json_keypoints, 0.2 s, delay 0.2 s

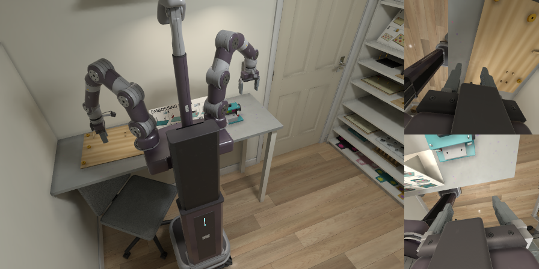R 229 -469 329, 0 0 -100, 0 -100 0, 94. L 292 407 199, 0 -1 -100, 100 -1 0, 46. Base. Camera -910 203 1094, 73 -23 -65, -34 -94 -5
{"right": {"points": [229.0, -468.8, 448.6, 228.9, -412.5, 328.4, 229.0, -526.2, 328.8]}, "left": {"points": [291.7, 408.6, 318.6, 325.1, 406.8, 198.7, 259.1, 407.2, 198.5]}, "base": [0.0, 0.0, 0.000]}

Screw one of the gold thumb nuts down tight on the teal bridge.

{"right": {"points": [229.0, -468.5, 448.6, 228.8, -412.3, 328.3, 229.0, -526.0, 328.9]}, "left": {"points": [313.2, 476.4, 296.5, 347.0, 475.8, 176.7, 281.0, 476.2, 176.3]}, "base": [0.0, 0.2, 0.000]}
